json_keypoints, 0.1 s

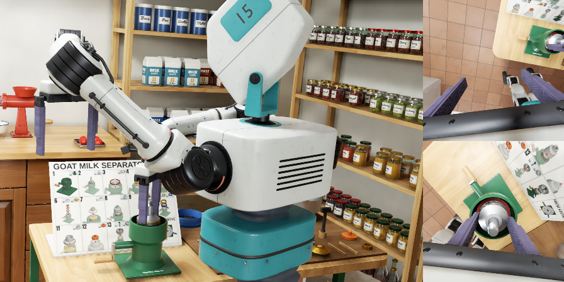R 468 3 962, 0 0 -100, 44 -90 0, 67. L 426 310 1208, 0 0 -100, 0 -100 0, 128. Base. Camera -799 1010 1530, 70 -69 -20, -69 -72 8
{"right": {"points": [468.0, 3.6, 1082.4, 448.6, 42.6, 962.4, 486.6, -35.6, 962.4]}, "left": {"points": [425.6, 310.2, 1327.8, 425.7, 236.2, 1207.8, 425.7, 384.2, 1207.8]}, "base": [0.0, 0.0, 0.000]}

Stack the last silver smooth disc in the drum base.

{"right": {"points": [468.5, 3.3, 1080.8, 450.7, 39.6, 960.8, 486.2, -33.4, 960.9]}, "left": {"points": [425.7, 309.9, 1327.5, 425.8, 235.9, 1207.5, 425.8, 383.9, 1207.5]}}
